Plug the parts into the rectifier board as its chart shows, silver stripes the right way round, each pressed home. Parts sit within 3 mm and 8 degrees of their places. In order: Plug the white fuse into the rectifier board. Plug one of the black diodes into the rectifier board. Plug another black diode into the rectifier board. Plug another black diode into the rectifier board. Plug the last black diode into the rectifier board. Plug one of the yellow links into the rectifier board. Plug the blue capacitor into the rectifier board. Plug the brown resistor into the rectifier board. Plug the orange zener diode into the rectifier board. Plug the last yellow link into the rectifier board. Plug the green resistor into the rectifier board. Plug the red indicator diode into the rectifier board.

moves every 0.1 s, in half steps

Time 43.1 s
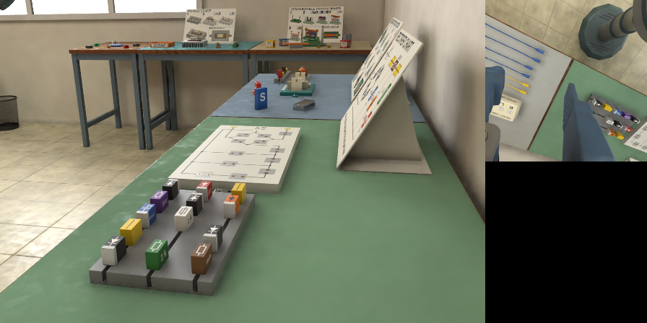C519 R425536357500600500505500600090e383399402

R498498502
B502503505
B506512517
B511524532
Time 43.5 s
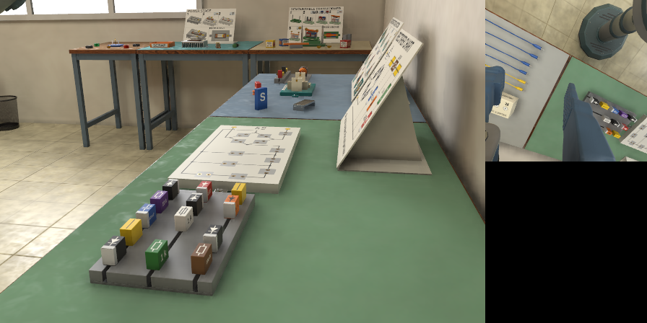C519 R430536363500600501501499600090e385399405

B516535547
B520543558
B522549565
B522551568
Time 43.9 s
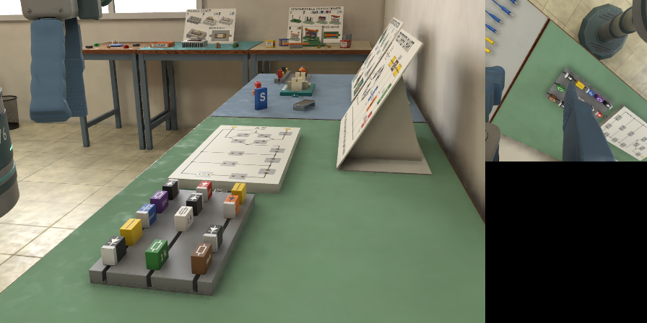C519 R452536400500600500483500599090e398399431

B521550567
B520545561
B517537551
B512527537
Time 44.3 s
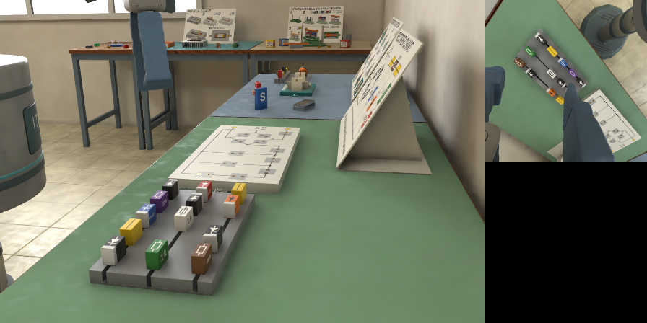C519 R465536439500600500467500594090e408399461

B507516521
hold
hold
hold
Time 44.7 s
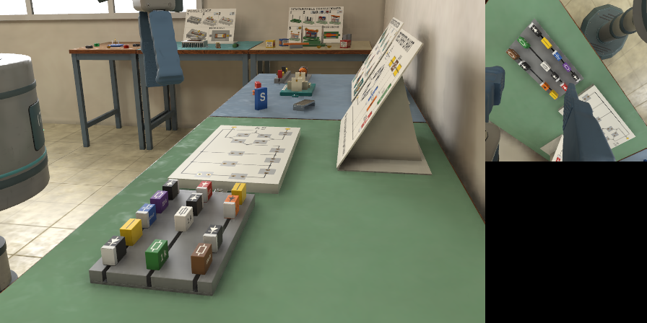C519 R466536443500600500464500593090e409399468

hold
hold
hold
hold
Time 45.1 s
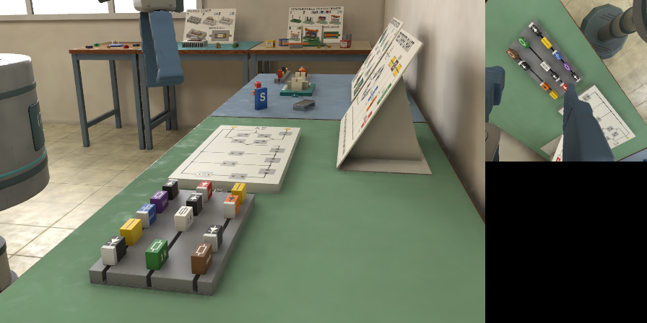C519 R466536443500600500464500593090e409399468

R502512490500494500460
R506530479500484500460
R508548469500462500460
R509560463500442500460
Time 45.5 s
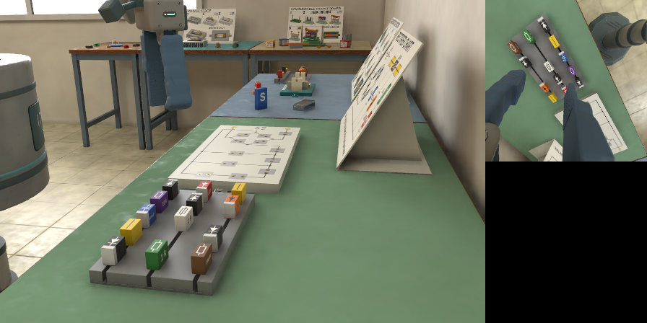C519 R468543439499600500451499587066e414404464

R511568463498432500466
R512570466498430498500
R510572467498430498500
R508574467498432500500
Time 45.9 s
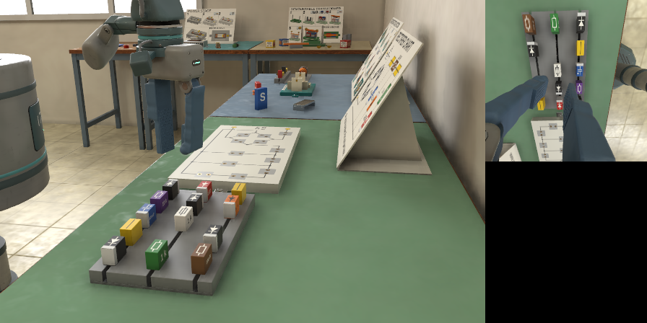C519 R471561430500600500410500544032e424415455

R505574472498444500500
R506570479498460500500
R505554487498480500500
R501536494500494498500
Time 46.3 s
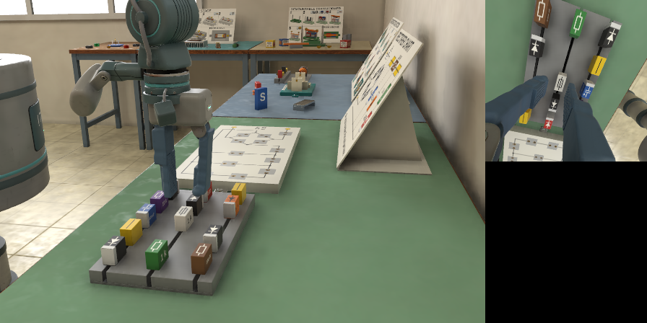C519 R473575426499600500402499520032e432426448

R498516500
hold
hold
hold
hold
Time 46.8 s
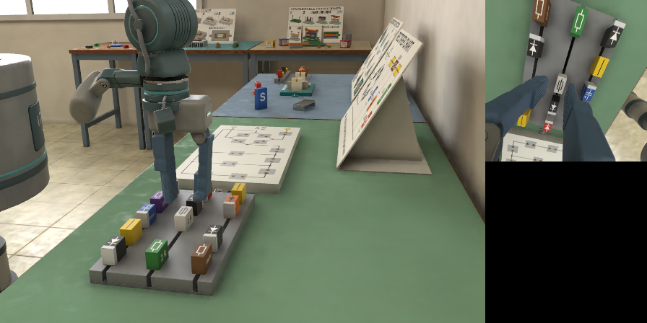C519 R473577426500600500402500520032e433428448

hold
R496496501
R496494501
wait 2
R498498502
hold
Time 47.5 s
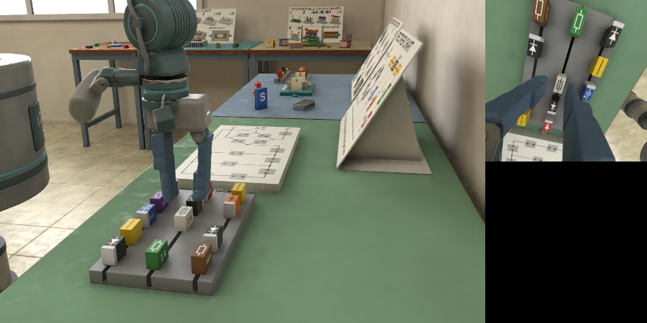C519 R472576426500600500402500521032e433428448

R498504502
R499516504
R499526504
R499528504
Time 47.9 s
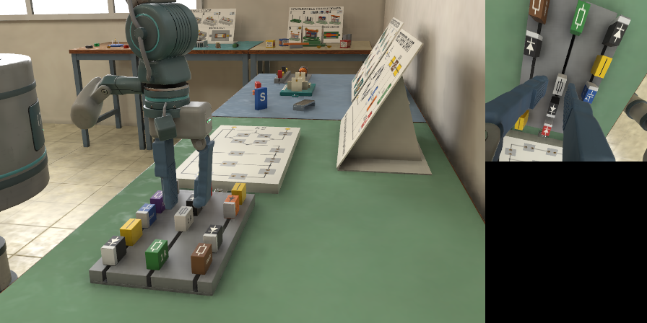C519 R472580426500600500402500521032e435430447

R500524502498500500500
R500520500
R500514498
R500508500
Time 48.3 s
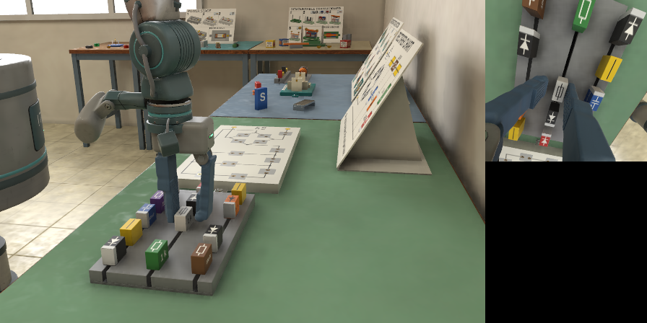C519 R473585426500600499402500521032e437434446

R500502500
hold
hold
R498498502500500500468
hold
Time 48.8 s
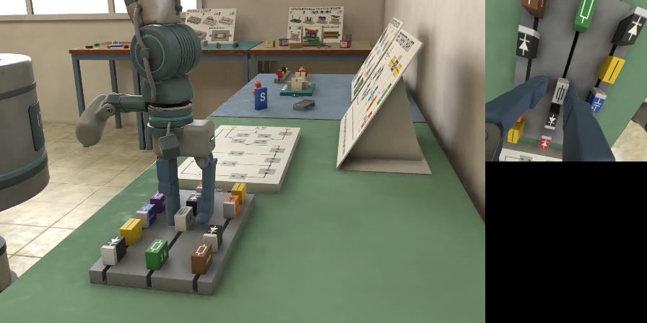C519 R473586426500600499402500521032e437435446

hold
hold
hold
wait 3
R498490500
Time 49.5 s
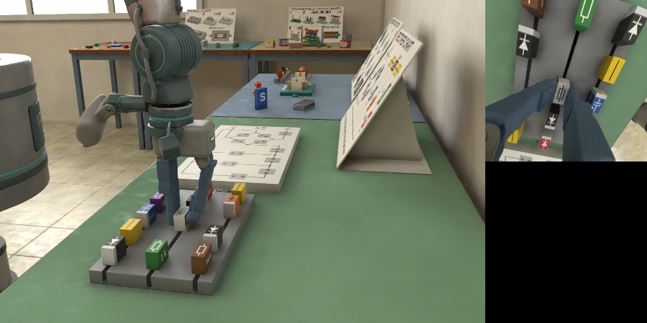C519 R473586426500600499402500521017e438435446

R498484502
R498476502
R500468502
R500460502
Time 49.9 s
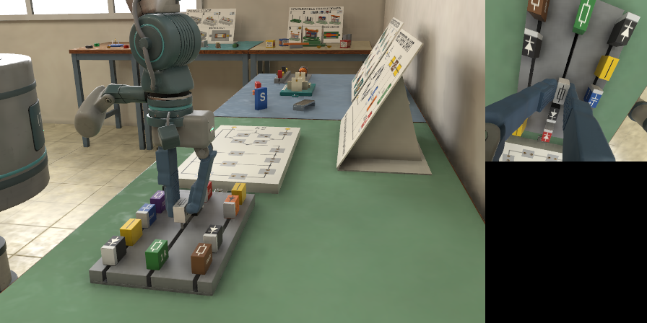C519 R473583426500600499402500521017e436432447

R501454504
R505454519
R513458539
R526468570
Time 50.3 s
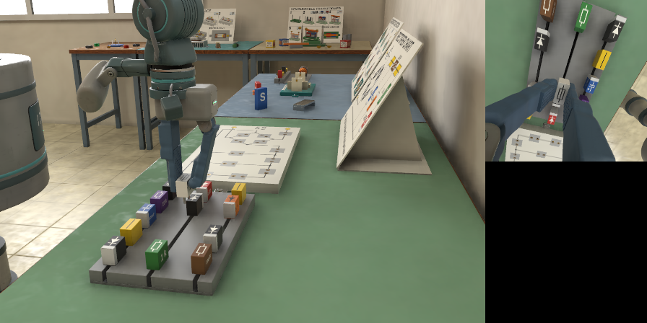C519 R475573429500600499402500521017e433425452

R535478596
R542488612
R543494618
R543498620
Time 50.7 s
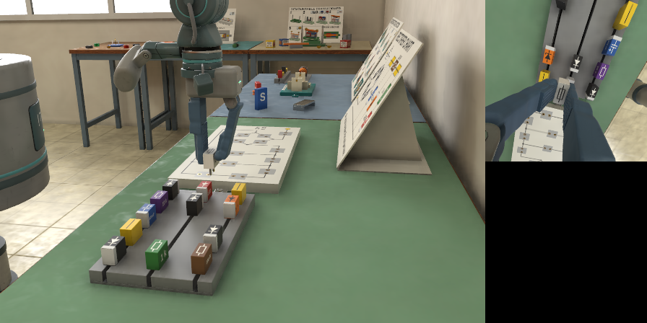C519 R483570450499600498402500521017e437423467

R543500622
R542500624504500501500
R542498624
R539498621
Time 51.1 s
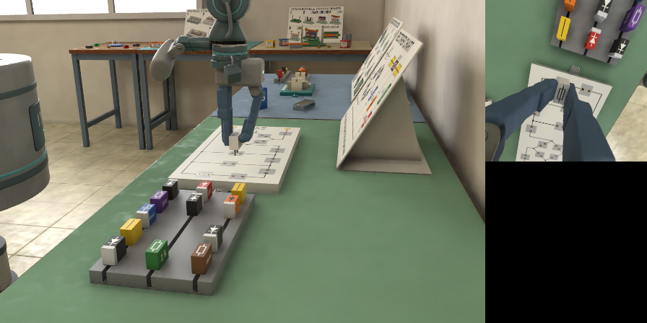C519 R494570480499600499402499521017e442426483

R537500619
R539500619
R539500619
R541500617
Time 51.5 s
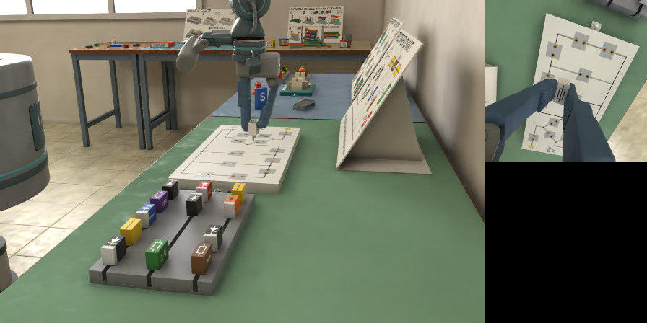C519 R502570502499600499402499521017e445431499

R543500618
R545498620
R545498620
R543500620502500500500
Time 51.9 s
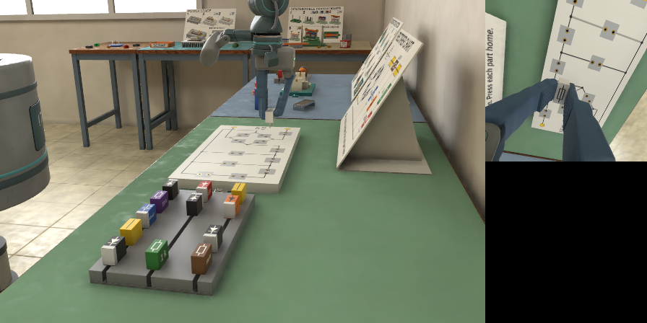C519 R512570529498600499402499521017e448440513

R542502615
R536506600
R530510581
R519514552
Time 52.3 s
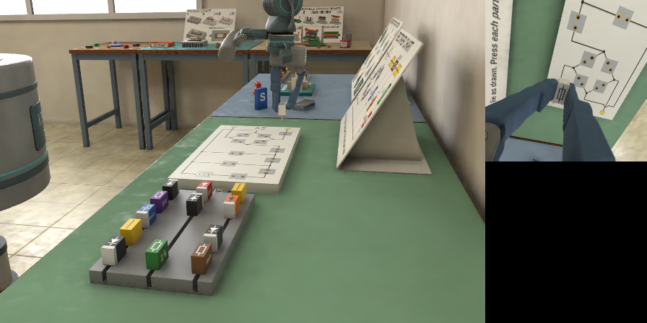C519 R522572554498600499402498521017e450454525

R509518526
R502512509
hold
R500496498
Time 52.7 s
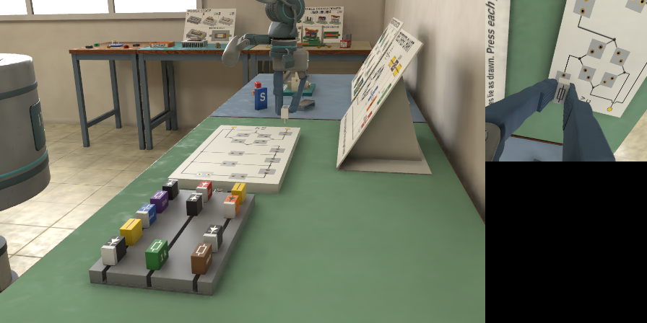C519 R523575558498600500402498521017e450458527

hold
hold
R496506499
R496516499
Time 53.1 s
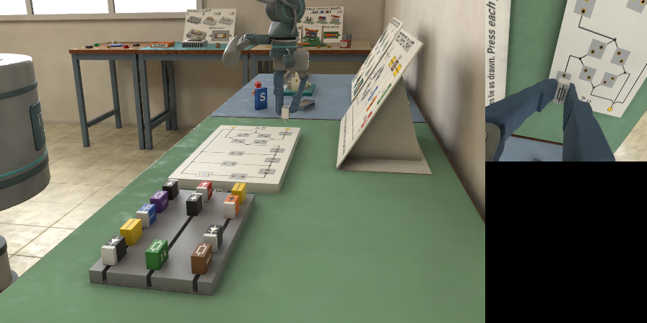C519 R523576558498600500402498521017e451459527

R496524497
R498524498
R498520498
R498514498
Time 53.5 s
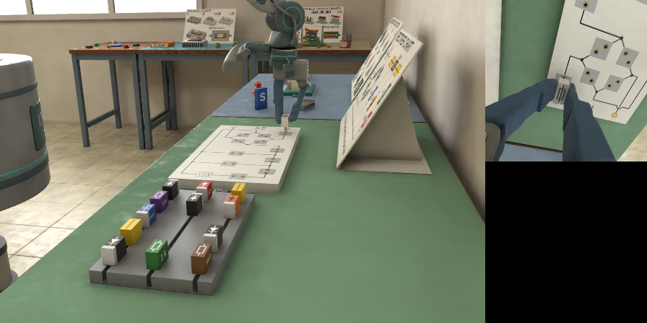C519 R523581558498600500402498521017e452462527

R496512497
R496512499
R496514499
R496518501
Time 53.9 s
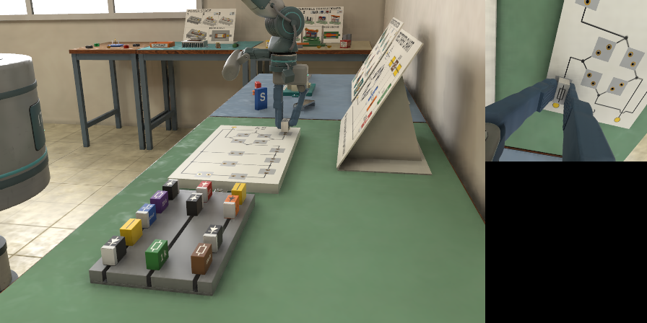C519 R523584557498600500402499521017e452464527

R496518501
R496520501
R496522501
hold
